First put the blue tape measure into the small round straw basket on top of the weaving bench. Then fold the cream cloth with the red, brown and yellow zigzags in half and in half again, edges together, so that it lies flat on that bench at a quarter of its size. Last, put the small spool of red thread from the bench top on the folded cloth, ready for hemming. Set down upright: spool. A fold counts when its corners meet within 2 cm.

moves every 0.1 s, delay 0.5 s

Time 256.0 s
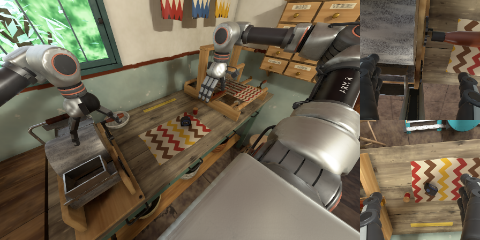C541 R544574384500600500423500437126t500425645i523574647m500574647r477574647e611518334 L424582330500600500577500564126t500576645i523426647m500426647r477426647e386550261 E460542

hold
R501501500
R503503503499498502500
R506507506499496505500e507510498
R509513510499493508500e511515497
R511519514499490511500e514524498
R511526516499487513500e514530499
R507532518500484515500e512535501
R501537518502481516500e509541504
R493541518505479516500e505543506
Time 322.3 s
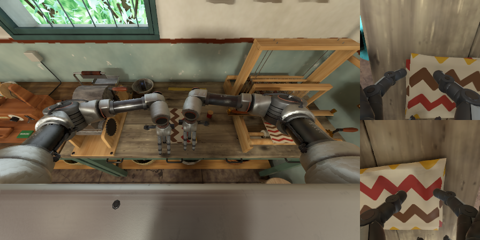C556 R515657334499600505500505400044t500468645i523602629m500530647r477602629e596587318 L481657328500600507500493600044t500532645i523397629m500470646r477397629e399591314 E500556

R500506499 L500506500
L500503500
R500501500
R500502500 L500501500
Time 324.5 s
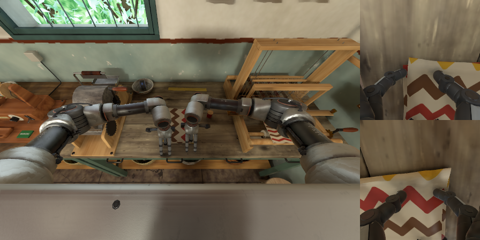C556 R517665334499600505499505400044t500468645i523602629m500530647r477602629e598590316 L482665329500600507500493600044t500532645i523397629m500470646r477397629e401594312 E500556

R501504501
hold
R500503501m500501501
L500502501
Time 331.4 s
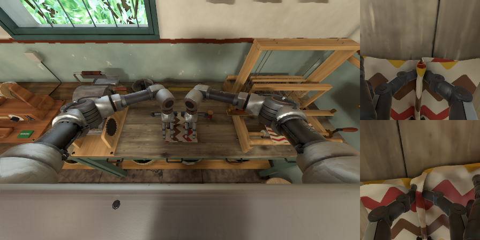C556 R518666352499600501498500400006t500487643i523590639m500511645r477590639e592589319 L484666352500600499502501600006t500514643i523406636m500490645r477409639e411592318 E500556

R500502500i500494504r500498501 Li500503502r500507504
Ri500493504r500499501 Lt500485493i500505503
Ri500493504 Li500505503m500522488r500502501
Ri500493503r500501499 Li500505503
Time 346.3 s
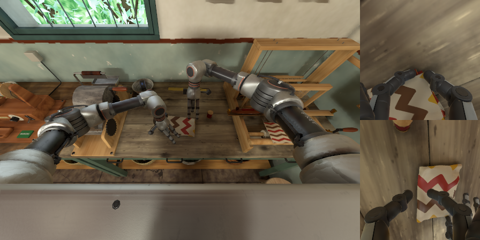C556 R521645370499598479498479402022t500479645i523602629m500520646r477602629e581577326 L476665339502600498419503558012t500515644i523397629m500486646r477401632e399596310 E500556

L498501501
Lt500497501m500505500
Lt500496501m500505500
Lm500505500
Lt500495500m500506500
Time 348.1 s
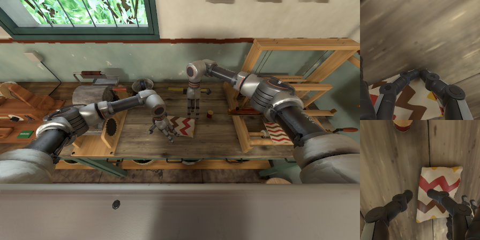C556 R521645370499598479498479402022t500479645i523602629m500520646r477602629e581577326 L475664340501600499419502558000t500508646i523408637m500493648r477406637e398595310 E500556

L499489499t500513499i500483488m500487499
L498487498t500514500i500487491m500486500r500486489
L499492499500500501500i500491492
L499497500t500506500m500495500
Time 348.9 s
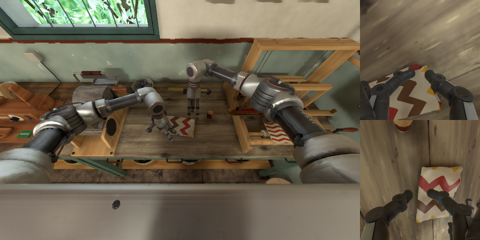C556 R521645370499598479498479402022t500479645i523602629m500520646r477602629e581577326 L475659339501600499419502558019t500519645i523400631m500482647r477404635e397594311 E500556

L500505499500514499500t500494499i500503503m500508498r500500499
L499508499499519500500t500497500i500500501m500503500r500498498
L499509498499522500500t500498499i500501501m500503499r500498498
L499507498500520499500t500500501i500499499m500499501r500496496
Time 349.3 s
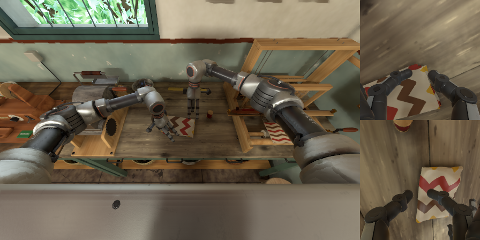C556 R521645370499598479498479402022t500479645i523602629m500520646r477602629e581577326 L475659339500600499419501558026t500523645i523397629m500479646r477400631e397593311 E500556

L499505499500515499500t500498500m500502500r500496497
L499503499t500495499i500501501m500506498r500499499
L500501500500502500500t500499500i500498498m500501500r500496497
Li500497497m500497501
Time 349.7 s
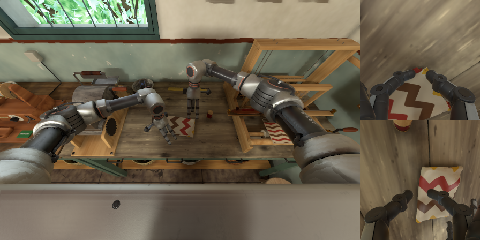C556 R521645370499598479498479402022t500479645i523602629m500520646r477602629e581577326 L475662339501600498435502576016t500519644i523398630m500485646r477402633e397593311 E500556

Lt500502501i500497497
L500501500i500497497m500497501
L499504500r500498498
L499508500
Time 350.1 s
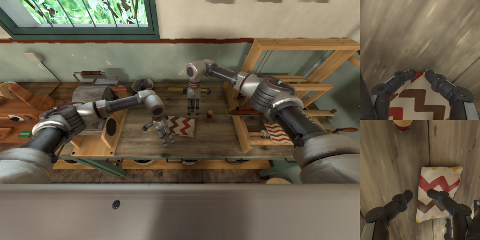C556 R521645370499598479498479402022t500479645i523602629m500520646r477602629e581577326 L474664338501600497449503586011t500517644i523400632m500488645r477400631e397593311 E500556

L499508500
L500506499
L500505499
L500503499
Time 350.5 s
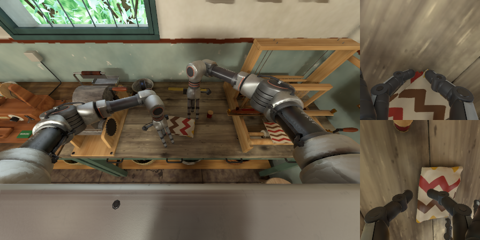C556 R521645370499598479498479402022t500479645i523602629m500520646r477602629e581577326 L474664338501600497450503586016t500518645i523400631m500484646r477399631e397593311 E500556

Lt500501501
hold
hold
L499503501t500496500i500498498m500504500r500499499
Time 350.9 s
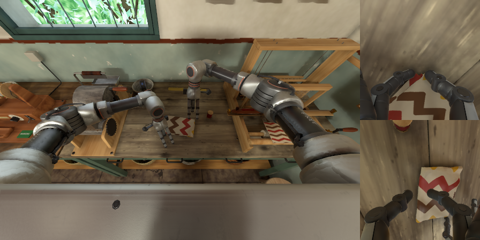C556 R521645370499598479498479402022t500479645i523602629m500520646r477602629e581577326 L474666339501600498450502586016t500517644i523400631m500484646r477399631e397594311 E500556

L498502503
L498502504m500504500
L498501503t500497501i500497497m500504500r500498498
L498501502t500500501i500497497m500503499
Lt500497499i500499499m500508497r500501500
Lt500496498i500503503m500510496r500504503
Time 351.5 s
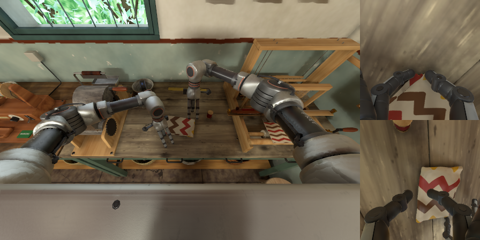C556 R521645370499598479498479402022t500479645i523602629m500520646r477602629e581577326 L474665339501600498450502586015t500517644i523400631m500484646r477399631e397594311 E500556

Li500506505r500506505
L500501500i500507505r500505504
Lt500497499i500506504r500504503
Li500504503
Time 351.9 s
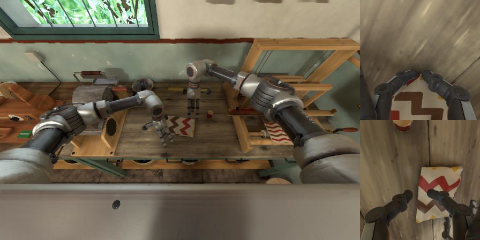C556 R521645370499598479498479402022t500479645i523602629m500520646r477602629e581577326 L473665340501600498450503586005t500512644i523401632m500489646r477400631e396593311 E500556

L500498500t500498500i500501500m500502500r500501501
L500494500500498500500t500501501i500495496m500497501r500496497
L502493501500495500500t500505501i500494496m500492502r500492494
L505496501500492500500t500506501i500492494m500491502r500493494
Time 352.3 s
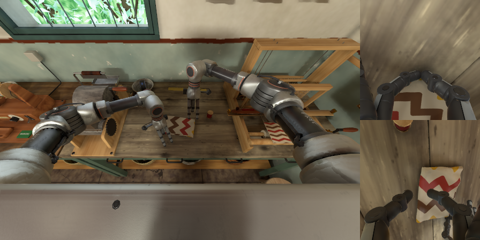C556 R521645370499598479498479402022t500479645i523602629m500520646r477602629e581577326 L473666340501600498450503586000t500510643i523406636m500495644r477407637e396593310 E500556

L505499500500493500500
L502500500500496500500i500494495m500496501r500495495
Li500494495r500494495
hold
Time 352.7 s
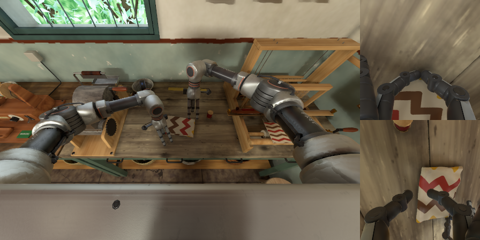C556 R521645370499598479498479402022t500479645i523602629m500520646r477602629e581577326 L473665340501600498449503586000t500510644i523410639m500495644r477409639e396593311 E500556

Li500497497
Lr500499499
hold
L501503500i500497497
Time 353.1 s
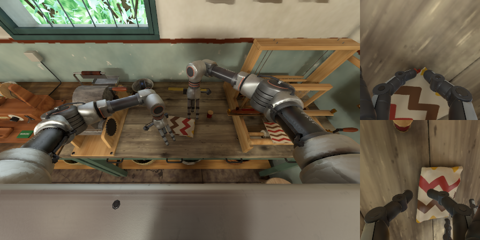C556 R521645370499598479498479402022t500479645i523602629m500520646r477602629e581577326 L474664340501600498441503581011t500515645i523402634m500486646r477403633e397593311 E500556

L501507501501500501500i500497498
L501508501
L500506501i500497497
L500505500
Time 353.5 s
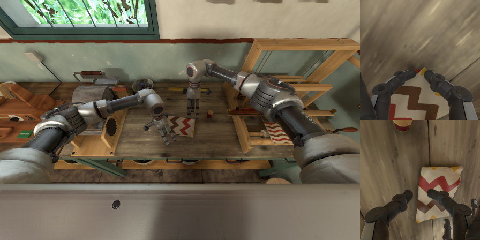C556 R521645370499598479498479402022t500479645i523602629m500520646r477602629e581577326 L474664340501600498441503580012t500516645i523399631m500486647r477398629e397593311 E500556

Lt500501501i500499499
L500503500m500499501
hold
R500500501 Lt500502501
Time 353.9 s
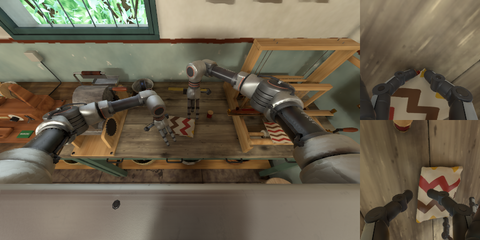C556 R521645370499598479498479402022t500479645i523602629m500520646r477602629e581577326 L475665341500600499441501580012t500516644i523399631m500486646r477398629e398594311 E500556

Lm500498501
hold
L500503500
hold
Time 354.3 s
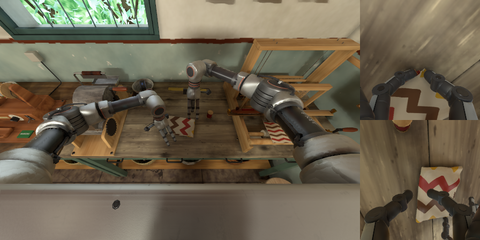C556 R521645370499598479498479402022t500479645i523602629m500520646r477602629e581577326 L475666341500600499441501580012t500516644i523397629m500486646r477397629e398594311 E500556

L500503501t500496501m500504501
L499502502m500504500
L498502503501500500500t500496500m500505500
L498503503t500495500m500505500
L498502502t500495500m500505500
L498502502m500504500
Lt500495500m500505500
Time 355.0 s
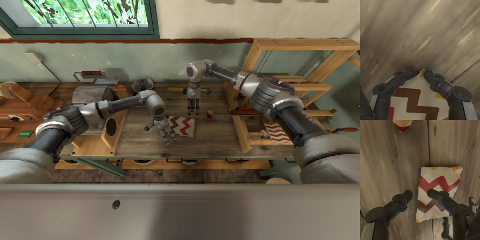C556 R521645370499598479498479402022t500479645i523602629m500520646r477602629e581577326 L475665341500600499441501580010t500515645i523397629m500487647r477397629e398594311 E500556

Lt500494500m500501500
hold
Lt500496498m500505498
Lt500493497i500504503m500512496r500504503
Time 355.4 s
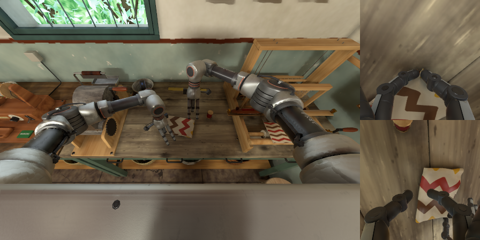C556 R521645370499598479498479402022t500479645i523602629m500520646r477602629e581577326 L474665342501600500441501580001t500510645i523397629m500491647r477397629e398594311 E500556

L500499500t500492496i500506505m500514495r500506505
L500498500i500506505m500514495r500506505
L500498500i500506505r500506505
Li500506505r500506505
Li500507505r500507505
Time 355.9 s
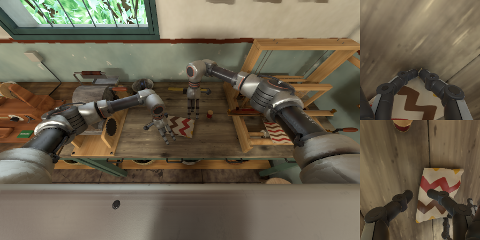C556 R521645370499598479498479402022t500479645i523602629m500520646r477602629e581577326 L474665342500600500441500580000t500507646i523397629m500490647r477398629e398594311 E500556

Li500507504r500507504
Li500507504r500507504
Li500507504r500507504
Lt500492496i500506503r500506503
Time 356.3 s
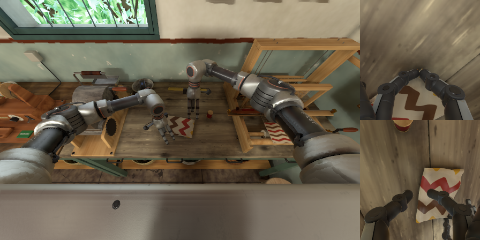C556 R521645370499598479498479402022t500479645i523602629m500520646r477602629e581577326 L474664342500600500441501580000t500508646i523404635m500491647r477404635e397593311 E500556

L500497500t500497497i500500501m500507496r500500501
L499494500t500507499i500489493m500496499r500489493
L498490499t500515499i500487491m500487499r500487491
L498487498t500516500i500485489m500485500r500485488
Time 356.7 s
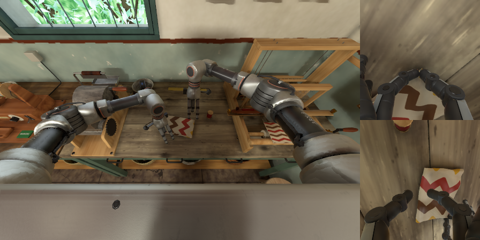C556 R521645370499598479498479402022t500479645i523602629m500520646r477602629e581577326 L474664342500600500441501580000t500508646i523412640m500491647r477413640e397593311 E500556

L498490498t500513500
Lt500507500m500494500r500494496
hold
Lt500501500i500499499r500499500
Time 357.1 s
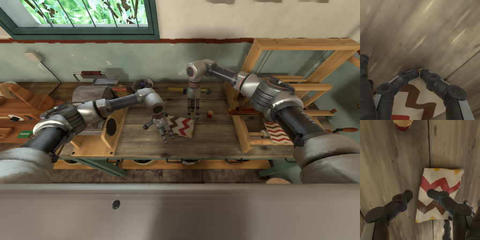C556 R521645370499598479498479402022t500479645i523602629m500520646r477602629e581577326 L473663342500600500441501580002t500511645i523410639m500491646r477410639e397593311 E500556

R501500500t500498499m500502500 L500499500
R505500500502498498500t500492499m500507500 L498492498500502501500
R511500499504495496500t500487500m500513500 L494482495500504501500
R517499498505493494500t500484500m500516500 L488473490500505500500
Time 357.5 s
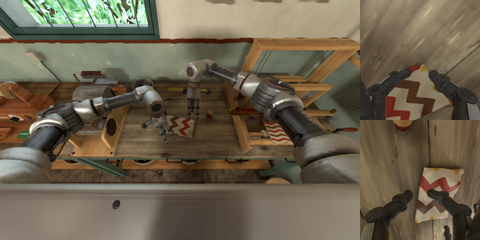C556 R521645370499598479498479402022t500479645i523602629m500520646r477602629e581577326 L473659341500600500441500580030t500524645i523398630m500477647r477398629e396591311 E500556

R521499497506491492500m500512500 L481469486500507500500
R522499498506490491500 L474470482500508500500
R523500498507489490500 L469475479499507500500
R523500498507489490500 L466479477499507500500
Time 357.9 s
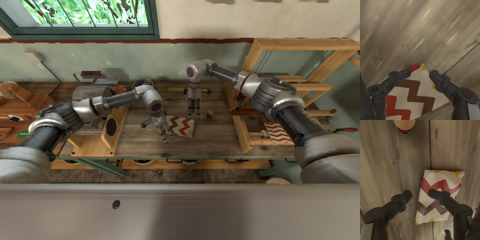C556 R522645370502598481500481402029t500476645i523602629m500523646r477602629e582576326 L472657341500600500442500582030t500525645i523399630m500477646r477398629e395590311 E500556

R523500498506490491500 L466481476499508501500
R523499498506490491500 L467482477499507501500
R522499498506491491500 L469484479499506500500
R518499499505493493500 L475487482499505500500
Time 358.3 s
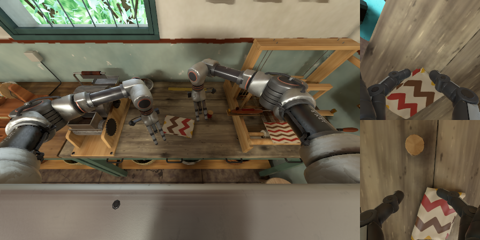C556 R532644369515598492512490401055t500463645i523602629m500536646r477602629e588573325 L463644334500600501451500587030t500525645i523399630m500477646r477398629e385584309 E500556

R513500499504495495500 L481490487500504501500
R507501499502497497500 L489495493
L497499498499501500500
hold
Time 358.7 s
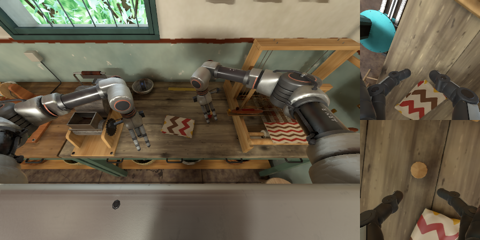C556 R543644369529595506527497404057t500462645i523602629m500537646r477602629e594569325 L448635324500600500461500592030t500525645i523399630m500477646r477398629e371577299 E500556

L500500501
R500501500t500502500m500498500
R503510501m500496500
R505520503t500509499i500497503m500487498r500497503
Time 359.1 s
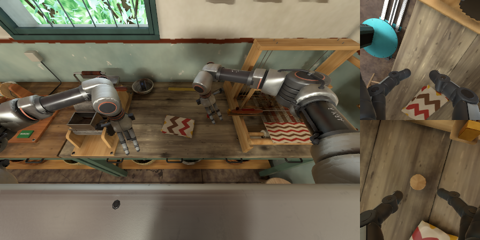C556 R548644368535593513534500406057t500462645i523602629m500537646r477602629e598567324 L441632319500600501466499594030t500525645i523399630m500477646r477398629e363573291 E500556

R506526504t500501500i500501500m500499500r500501500
R507527504t500508499i500498502m500490498r500498502
R507526503t500499500i500501499m500504501r500501499
R505522503
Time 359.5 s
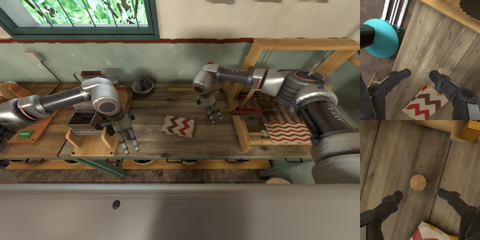C556 R548645368535593512533500406056t500462645i523602629m500536646r477602629e598567324 L441632319500600500466500594030t500525645i523399630m500477646r477398629e363573291 E500556

R503513502
R501504501r500502498
Ri500502498
hold
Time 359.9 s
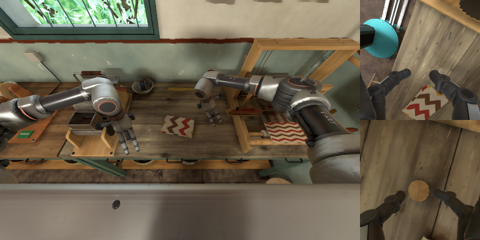C556 R551656370535593512533500406043t500468644i523601630m500528645r477601630e597572323 L441632319500600500466500594030t500525645i523399630m500477646r477398629e363573291 E500556

Rt500501500m500498500
Rt500504500m500495500r500502498
Ri500502498
Rt500504500m500495500
Rt500504500m500495500r500502498
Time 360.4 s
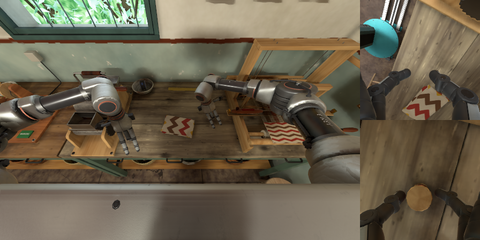C556 R552661371535593512533500406049t500466644i523601631m500533647r477601631e597576322 L441632319500600500466500594030t500525645i523399630m500477646r477398629e363573291 E500556

Rt500504500i500502498m500495500
Rt500504500m500495500
Rt500504500m500495500
Rt500504500m500495500
Rt500502500i500502498m500495499r500502498
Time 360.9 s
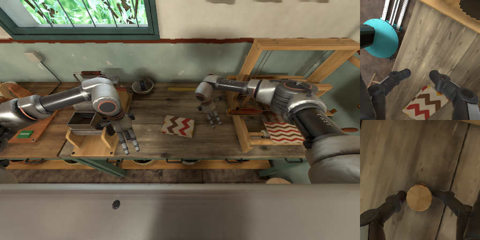C556 R552661371535593512533500406041t500469644i523601631m500528647r477601631e597576322 L441632319500600500466500594030t500525645i523399630m500477646r477398629e363573291 E500556

Rt500506498i500499500m500489496r500499500
Rt500510497i500496503m500484494r500496503
Ri500494505r500494505
Rt500511497i500495504m500484495r500495504
Ri500497502r500497502
